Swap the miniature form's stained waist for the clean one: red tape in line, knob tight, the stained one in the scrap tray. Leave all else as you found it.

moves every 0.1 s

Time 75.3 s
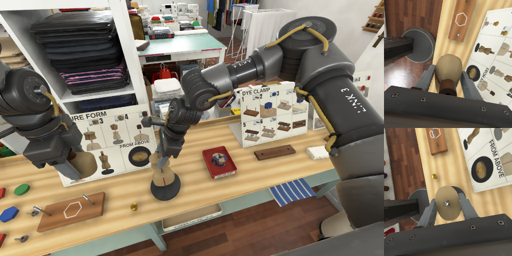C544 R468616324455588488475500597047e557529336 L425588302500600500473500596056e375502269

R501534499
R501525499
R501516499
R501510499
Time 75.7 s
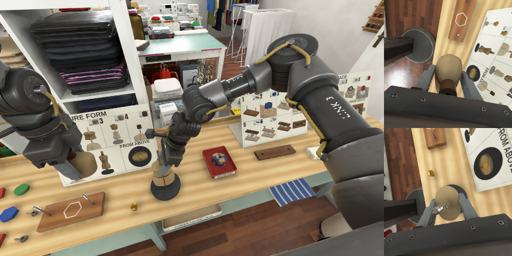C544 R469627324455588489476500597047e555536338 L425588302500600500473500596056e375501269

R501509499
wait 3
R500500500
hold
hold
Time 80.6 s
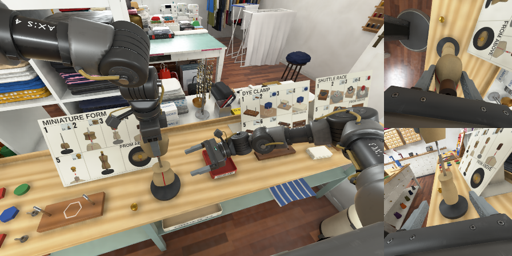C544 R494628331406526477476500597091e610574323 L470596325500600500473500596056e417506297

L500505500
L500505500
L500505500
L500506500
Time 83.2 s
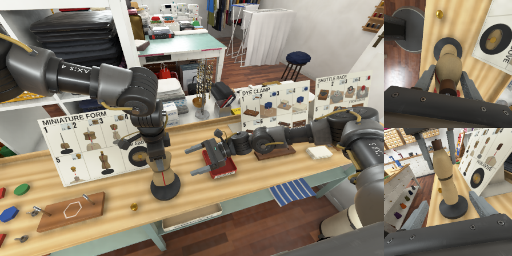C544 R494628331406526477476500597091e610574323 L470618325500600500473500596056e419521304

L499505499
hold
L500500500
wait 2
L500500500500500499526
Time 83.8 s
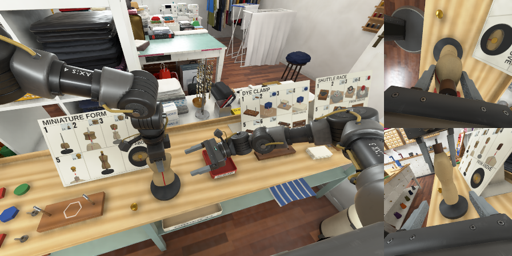C544 R494628331406526477476500597091e610574323 L470619325500600500473500596056e419521304

hold
hold
hold
hold
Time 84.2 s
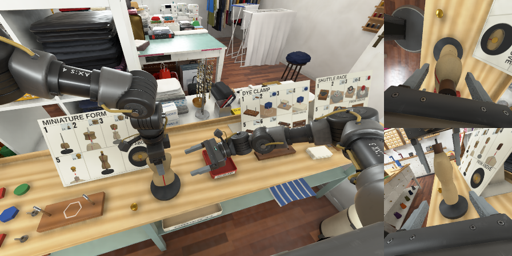C544 R494628331406526477476500597091e610574323 L470619325501600500473500596082e418522304

hold
R497503499 L500494500
R492509498 L500483500
R485517496 L499468501
R478523494 L499455500
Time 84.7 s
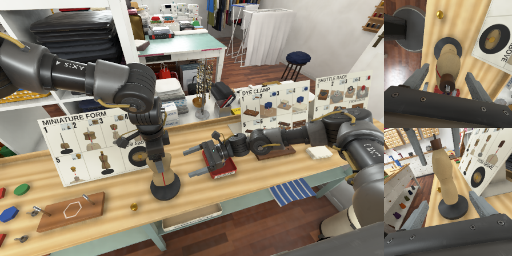C544 R491631330406526477476500597091e607577324 L469613325501600500473500596082e417518302

R477524494 L494450496
R480521496 L486453489e485466479
R487513497 L475468480
L467484472
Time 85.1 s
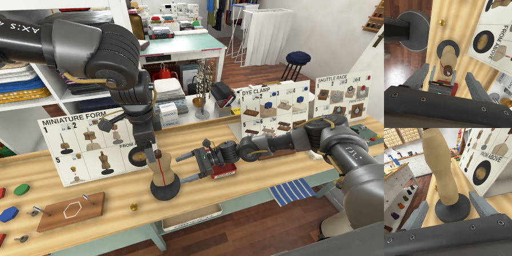C544 R484639329406525477476500597091e599583326 L465596322501600500473500596082e411505295

L463503468
L465520470
L471535476500500500468
L479546482e483528507
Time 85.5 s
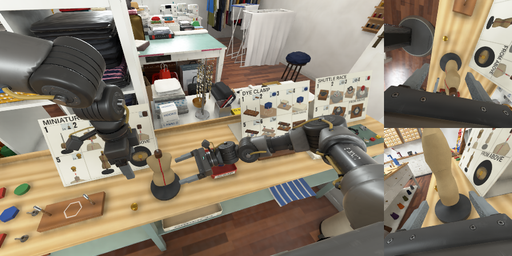C544 R484639329406526477476500597091e599584326 L451601311501600501473500596082e397509292

R501501501 L484552485e489532511
L486553486
L487553487
L487553488
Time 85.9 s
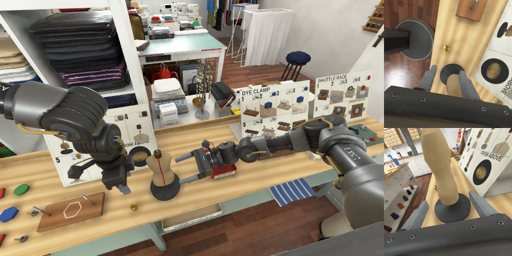C544 R484640329406526477476500597091e599584326 L445622305501600500473500596050e392523296

L489552491500500500500
L493552494
L497547496e503537509
L500538497e505530507
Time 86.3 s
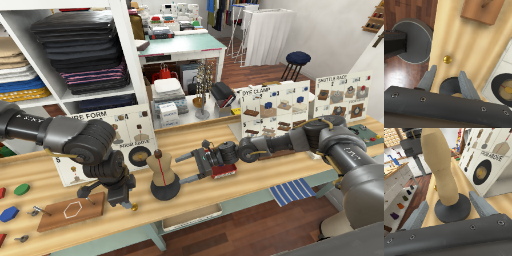C544 R484640329406526477476500597091e599584326 L442643302501600500473500596050e391540300

L500524499
L500512499
hold
hold
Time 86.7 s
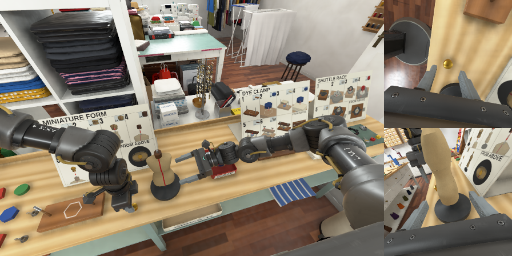C544 R484640329406526477476500597091e599584326 L442649302501600500473500596050e391546301

hold
R492503498 L501509500
R483506495500500499500e484504506 L501519500500500501500
R476507493 L500524499
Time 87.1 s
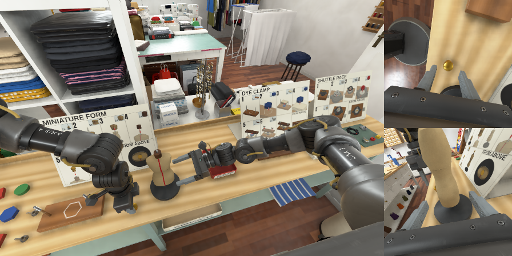C544 R479641328406526477476500597091e596585327 L442653302500600500473500596050e392548301

R474505493 L499521500
R474504493 L499518500
R476502492 L500516500
R479501494 L500510500
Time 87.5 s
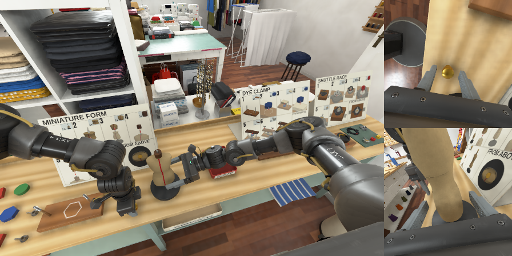C544 R470642325406526477476500597091e588588329 L442660302500600500473500596050e393555302

R482500495
R488500497 L500500500
hold
hold
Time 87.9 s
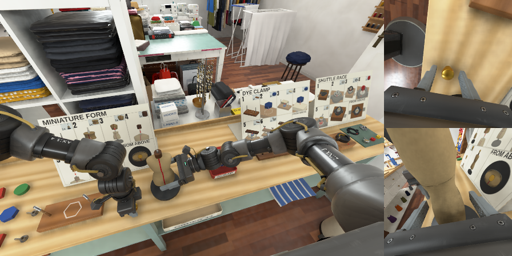C544 R466642324406526477476500597091e584589329 L442661302500600500473500596050e393556302

R501500500500500500460 L501500500500500500460
R501500500500500500460 L500500500500500500460
R500500500500500500460 L500500500500500500460
R500500500500500500460 L500500500500500500464
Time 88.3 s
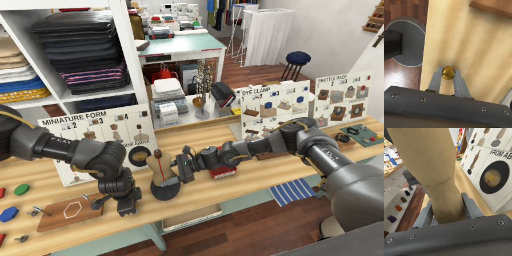C544 R466642324406526477476500597059e584589329 L442661302500600500473500596025e393556302

R500500499500500500460
R500500499500500500490
R500500499500500500490
R500500499500500500490
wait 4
L500487500
L500472501
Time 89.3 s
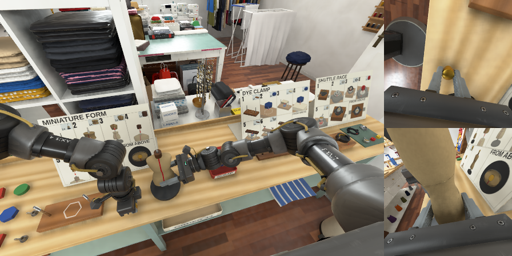C544 R466642324406526477476500597058e584589329 L442658302500600500473500596024e393555302

L500456502500499500500e497462497
L502447502500498500500e500453496
L504442503500493500500e499449493
L506440505499486500500e502449491
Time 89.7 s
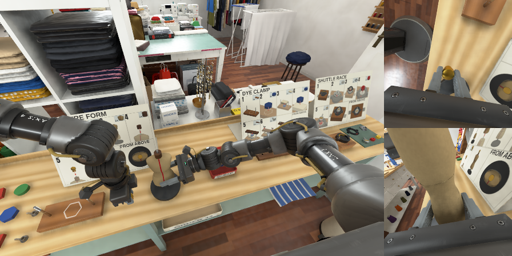C544 R466643324406526477476500597058e584589329 L443638303500600501467499595024e392538300

L510442508499476500500e505451490
L515443510499468500500
L517445511500463500500
L517446513500462500500
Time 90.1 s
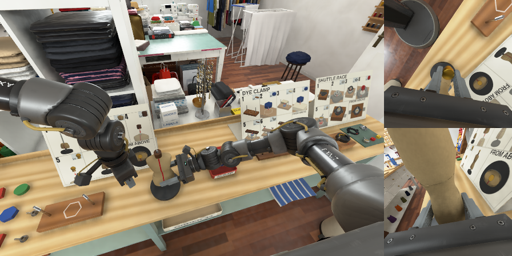C544 R466642324406526477476500597058e584589329 L449615307500600500430500572024e395520296

L516447514500462500500
L517448516500462500500
L522454519500466500500
L527464522500473500500e528479499
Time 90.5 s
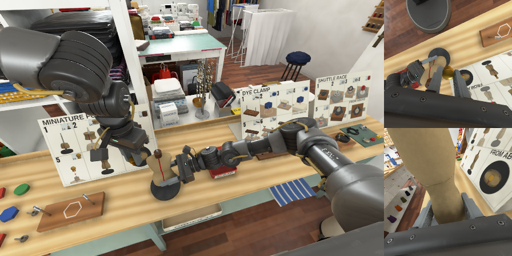C544 R466642324406526477476500597058e584589329 L457596314500600500405500532024e400508293

L533480527500484500500e536488507
L535492529500493500500e539497511
L528503524e532504512
L519508515
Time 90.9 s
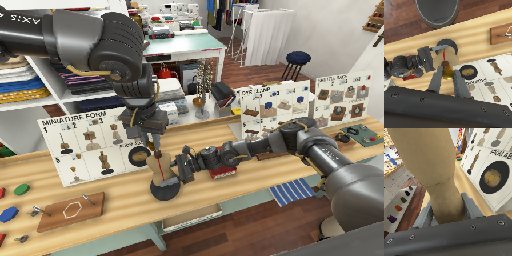C544 R466643324406526477477500597058e584589329 L468594324500600499402500522024e414506296

L509511507
L502511502
L500507500
hold
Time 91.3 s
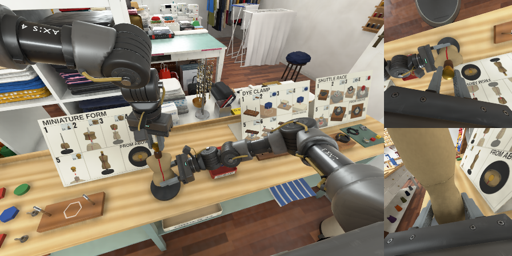C544 R466643324406526477477500597058e584589329 L470597325500600500402500522024e417509298

L500500499
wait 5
L499500500
L499501501
L499503501
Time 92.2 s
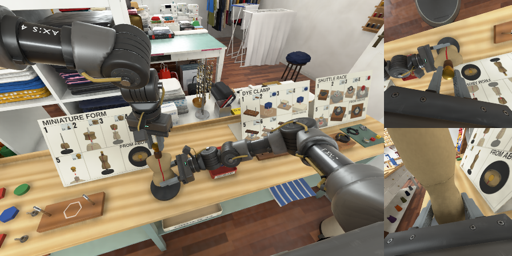C544 R466643324406526477477500597058e584589329 L470597325500600500402500522024e417509298

L499505500
L500506499
L500506499
L500505499
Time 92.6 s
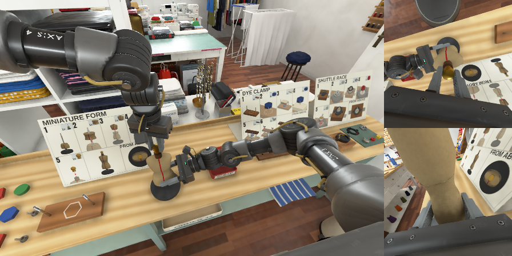C544 R466643324406526477477500597058e584589329 L470600325500600500402500522024e417510299

L500499499
hold
hold
hold
hold
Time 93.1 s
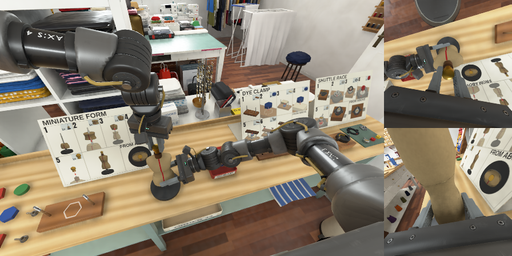C544 R466643324406526477477500597058e584589329 L470600325500600500402500522024e417510299

hold
L500499499500523500500
L500500499500546500500
L500500499500560500500e504489495
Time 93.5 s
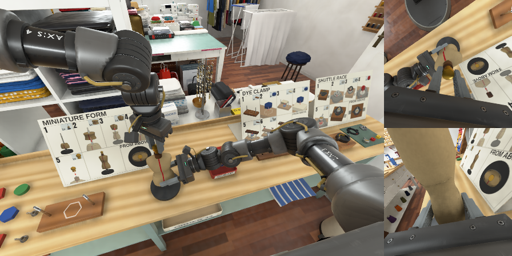C544 R466643324406526477477500597058e584589329 L470600325500600500418500557024e417509299

L500500499500562500500
L500500499500562500500
L500500499500562500500e506489494
L499500500500562500500
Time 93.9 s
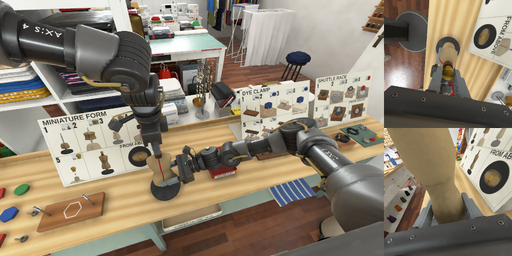C544 R466643324406526477477500597058e584589329 L470600325500600500488500599024e419505297

L499500500500561500500
L499500500500561500500e507489495
L499500500500562500500
L499500501500562500500
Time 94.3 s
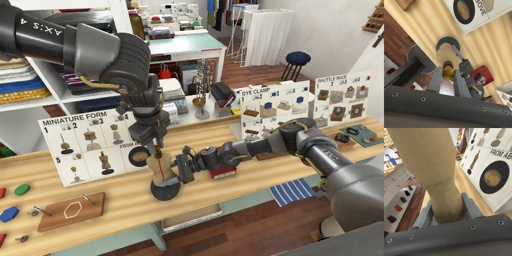C544 R466643324406526477477500597058e584589329 L470600325500600500565500576024e422501295

L499500501500562501500e510490494
L499500501500562501500
L500500501501561500500
L500500501500561500500e511489493
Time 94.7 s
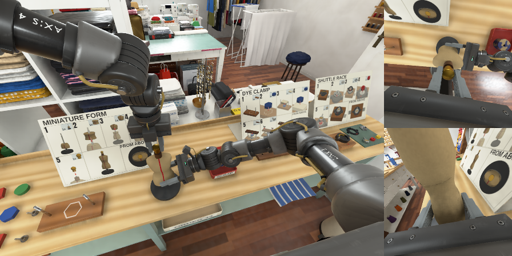C544 R466643324406527477477500597058e584589329 L470600325500600500600500502024e425497292

L500500501500562500500
L501500501501562500500
L501500502501562500500e505497498
L501500501500562500500
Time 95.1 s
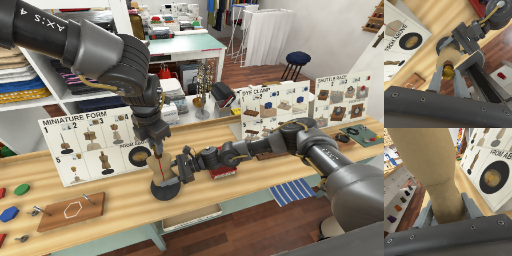C544 R466643324406527477477500597058e584589329 L469600325500600500569500427024e428494290

L501500501500562500500e501500500
L502500501500562500500
L502500501500562499500e499502501
L502500501500562499500e499501501
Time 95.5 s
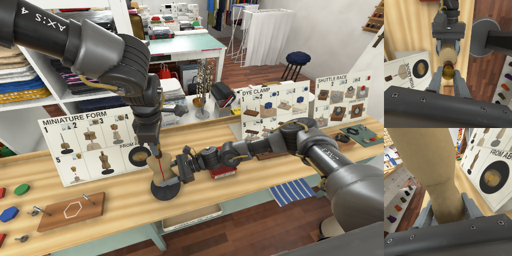C544 R466643324406527477477500597058e585589329 L469600325500600500492500400024e429493290

L502500501500562499500
L502500501500562500500e500501501
L502500500500558500500
L502500500500538499500
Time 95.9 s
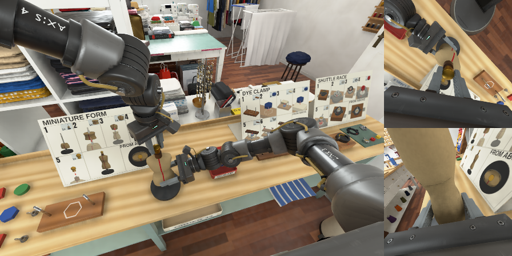C544 R466643324406527477477500597058e585589329 L470600325500600500423500436024e429494290

L501500500500517500500
hold
hold
hold
L501500500500500500514
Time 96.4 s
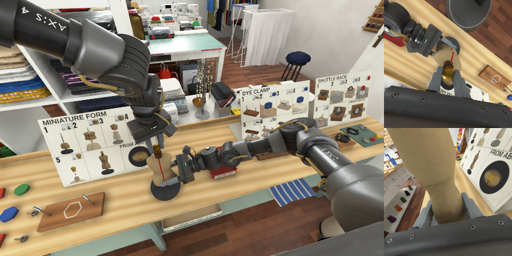C544 R466643324406526477477500597058e584589329 L469600325500600500418500442024e430493289

L501500500500500500511
hold
hold
L500500499500487500500
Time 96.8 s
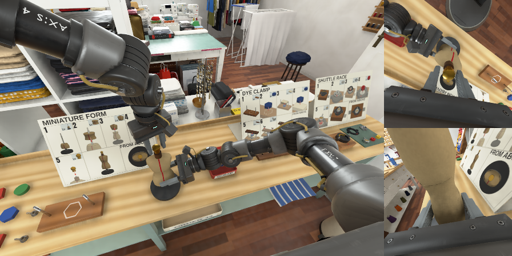C544 R466643324406526477477500597058e584589329 L470600325499600500419500441035e430493289

L500500499500465499500
L500500499500447499500
L500500500500439500500
L500499500500438500500
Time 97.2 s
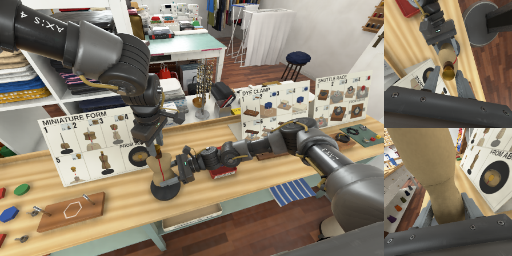C544 R466643324406526477477500597058e584589329 L470600325500600500476500403035e426496292

L501500499500438500500e493508505
L500500498500438500500
L500500498500439500500
L500499499500438500500
